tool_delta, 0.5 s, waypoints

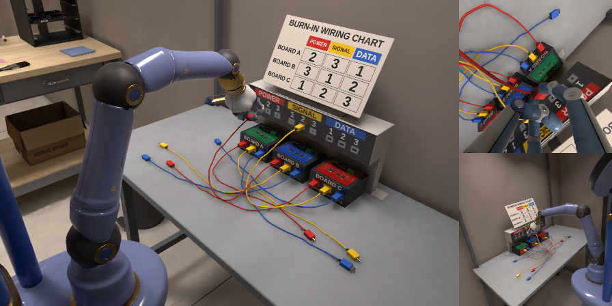R 73 517 1038, 30 83 47, 44 -56 70, 23, tips 0 28 102, 14 5 145, -14 4 144. Base. Camera 1569, 1 53 85, 100 -3 0

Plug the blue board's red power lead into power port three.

R475537552498488517485t500500500i484497492m516498492 B500500500
